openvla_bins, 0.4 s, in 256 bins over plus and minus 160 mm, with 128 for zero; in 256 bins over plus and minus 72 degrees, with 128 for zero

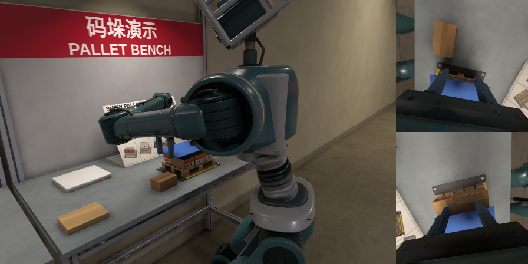R 2 46 1159, 4 96 27, 70 16 -69, 60. L -129 84 1033, 3 97 24, -70 -15 69, 60. Base. Camera 444, -4 -97 -26

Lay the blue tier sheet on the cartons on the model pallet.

141 126 144 128 128 128 139 141 127 145 128 128 128 140 128 128 128
